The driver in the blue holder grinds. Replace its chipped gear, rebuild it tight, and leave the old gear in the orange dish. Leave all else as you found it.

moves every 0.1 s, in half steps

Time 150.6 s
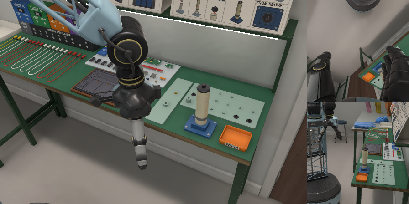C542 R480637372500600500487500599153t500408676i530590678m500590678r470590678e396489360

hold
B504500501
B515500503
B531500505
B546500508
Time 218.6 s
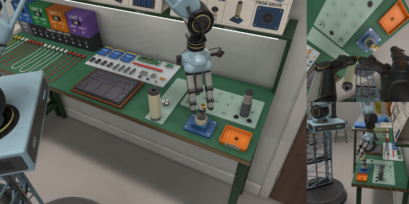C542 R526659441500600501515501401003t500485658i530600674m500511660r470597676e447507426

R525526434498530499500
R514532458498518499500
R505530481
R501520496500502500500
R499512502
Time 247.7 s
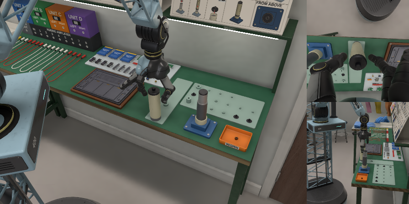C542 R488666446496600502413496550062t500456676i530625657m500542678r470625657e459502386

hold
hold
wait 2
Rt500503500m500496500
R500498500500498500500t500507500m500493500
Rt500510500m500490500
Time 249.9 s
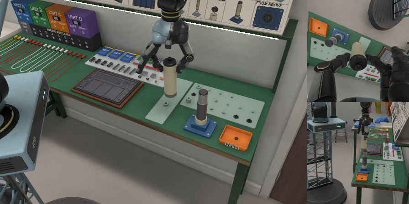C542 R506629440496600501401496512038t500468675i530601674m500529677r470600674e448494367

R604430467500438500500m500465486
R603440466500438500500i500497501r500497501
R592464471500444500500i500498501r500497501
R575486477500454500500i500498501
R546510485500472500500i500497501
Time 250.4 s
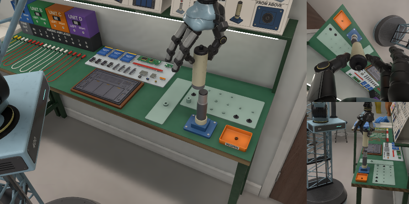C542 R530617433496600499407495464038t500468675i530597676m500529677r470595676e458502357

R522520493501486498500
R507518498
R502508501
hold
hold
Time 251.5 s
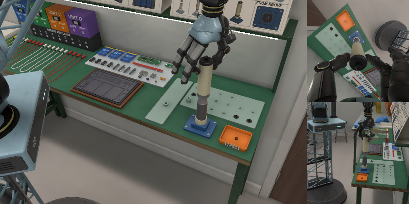C542 R532628432496600498409496458038t500468675i530594676m500529677r470595676e464507357

R500570500500500500500
R500572500
R498572499
R501566498e530532501
R500556500
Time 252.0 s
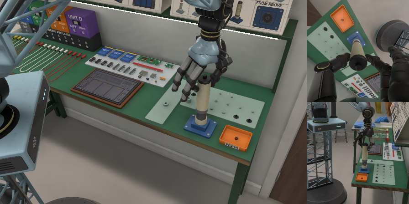C542 R532646432496600498409495458038t500468675i530594676m500529677r470595676e472515359

R500542500
R498528499
R500514500
hold
R500500500
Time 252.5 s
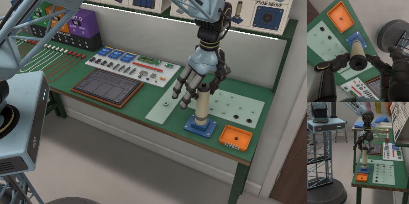C542 R532652432496600498409496458038t500468675i530594676m500529678r470595676e475518359

R500500500
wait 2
R500502500500524500500
R500502500502550501500
R500502500500578500500
R500502500500594500500
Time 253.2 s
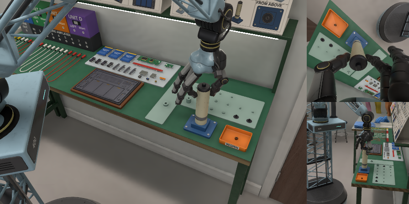C542 R532653432496600500400496496038t500468675i530594676m500529677r470595676e473516362

R498500499500604500500
R498502499500606500500
R500502500500604500500
R500500500500604500500
R500500500500604500500
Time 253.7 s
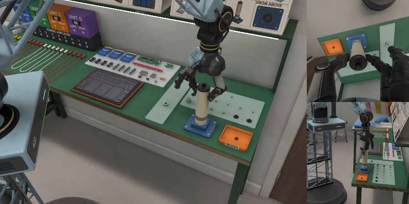C542 R532653432497600504436496577038t500468675i530594676m500529678r470595676e467509372

R500502500500604500500
R500500500500604500500
R500500500500606500500
R500502500498606499500
R499500502498604499500
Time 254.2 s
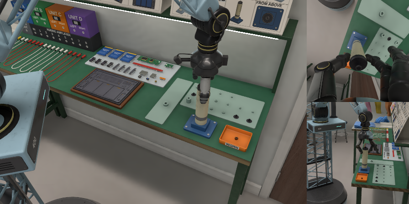C542 R532653432501600504522496597038t500468675i530594676m500529677r470595676e461504383

R499500502500604500500
R500500500500604500500
R500500500500604500500
R499500502500604500500
R499500502500604500500
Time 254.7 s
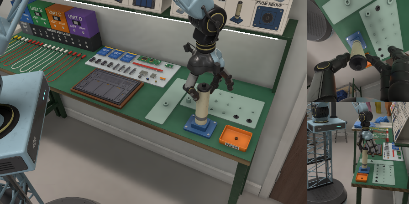C542 R532653432504600502591496542038t500468675i530594676m500529678r470595676e456501396

R499502502498604499500
R499500502498604499500
R500500500500604500500
R500502500500604500500
R500500500500604500500
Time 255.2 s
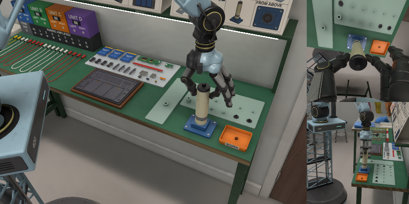C542 R532653432504600498589496454038t500468675i530594676m500529678r470595676e451502410

R499500502500606500500
R500500500500606500500
R500500500499604502500
R500500500499604502500
R500500500500608500500
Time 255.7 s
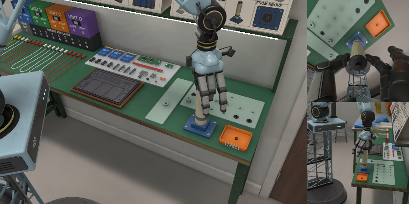C542 R532653432500600496516496401038t500468675i530594676m500529677r470595676e447505422

R500500500498610499500
R500500500498610499500
R500500500500608500500
R500500500500608500500
R500502500500608500500
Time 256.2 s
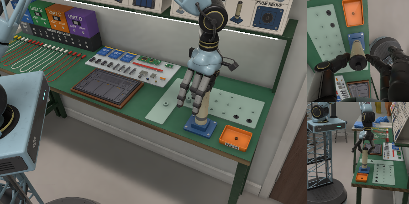C542 R532653432497600497429496430038t500468675i530594676m500529678r470595676e444510435

R500502500500608500500
R500500500500600500500
R500500500500572500500
R500502500500540500500
hold
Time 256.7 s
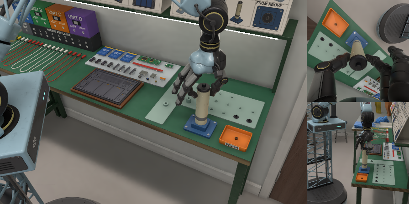C542 R532653432496600500401496486038t500468675i530594676m500529677r470595676e443515443

hold
Rt500521493m500467487
R498500499500500500500t500510497m500484495
Rt500499500m500499500
Rm500501500
hold
Rt500500499m500501500
R498502499500496500500t500499500m500501500
R500502500500474500500t500495500i500504498m500506500r500504498
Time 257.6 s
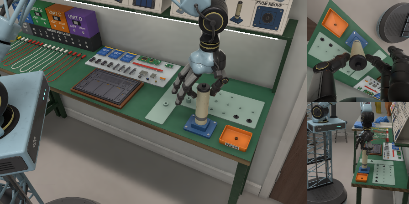C542 R532653432496600500401496485044t500465675i530594676m500532678r470595676e442515443

R501500498500450500500t500494500i500516492r500515492
R501498498500424500500t500494501i500517491r500520488
R501498498500406500500t500498501i500516490r500519488
R500498500500394500500i500514490r500515489
R500500500500390500500t500501500i500513490
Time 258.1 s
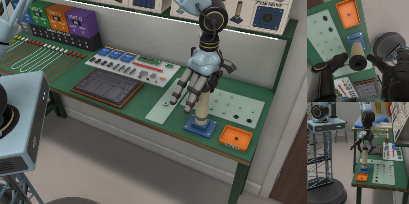C542 R532653432497600497432496427055t500459676i530615665m500537678r470618662e445511435

R500498500500390500500r500506495
R500498500500390500500i500504496
R500498500500392500500i500502498r500502498
R500500500500394500500
R500500500502396501500
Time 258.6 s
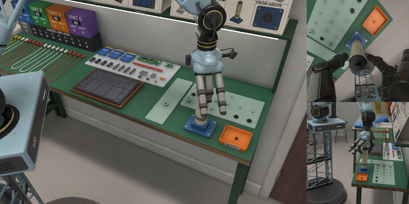C542 R532653432501600495520495402054t500460676i530624657m500537678r470624657e447505424

R500500500502396501500
R499498497500396500500r500501500
R498498499500396500500
R500498500502396501500
R500500500502394501500
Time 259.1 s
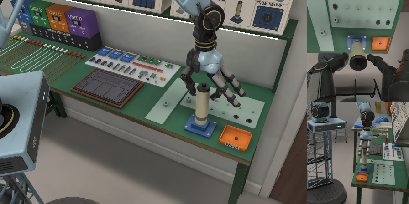C542 R532653432504600498590496457054t500460676i530624657m500537678r470625656e451502411

R501500498500394500500
R500500500500396500500
R500500500500396500500
R500500500502396501500
R500500500502396501500
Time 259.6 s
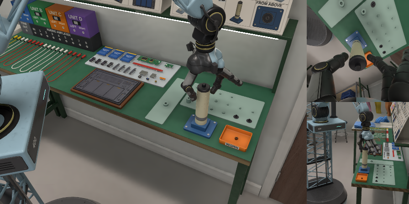C542 R532653432504600501589496546054t500460676i530624657m500537678r470625657e455501398

R498500499500396500500
R499500497500396500500
R499500497499396502500
R501500498499396502500
R502500501502394501500
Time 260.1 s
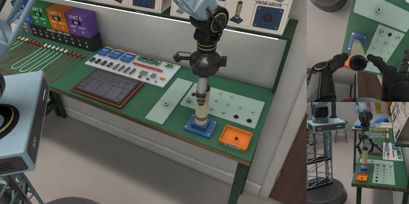C542 R532653432501600503517497598054t500460676i530624657m500537678r470625657e461504385

R502500501502394501500
R501500498500396500500
R500502500500396500500
R499500502500396500500
R498500499500396500500
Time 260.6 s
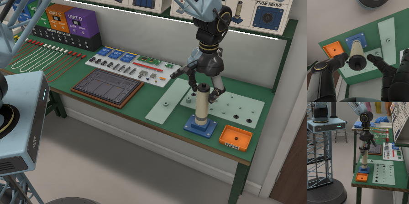C542 R532653432498600503432496573054t500460676i530624657m500537678r470625657e467509373

R501500498500396500500
R500500500500396500500
R503500499500396500500
R500500500499398502500
R500500500499406502500
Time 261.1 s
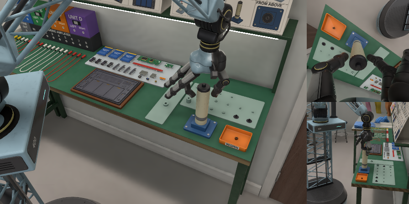C542 R532653432496600500401496490054t500460676i530624657m500537678r470625657e472515363

R499500502500432500500
R500500500500462500500
R497500501500486500500
R500500500
hold
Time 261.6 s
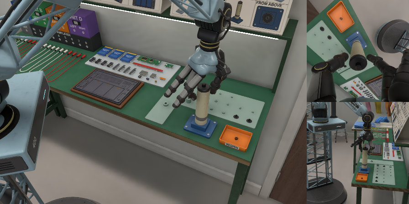C542 R532653432496600498409496458054t500460676i530624657m500537678r470625657e474518360

hold
hold
Rt500503500m500497500
Rt500507500m500493500
Rt500510500m500490500
Rt500504499i500499501m500495499r500499501
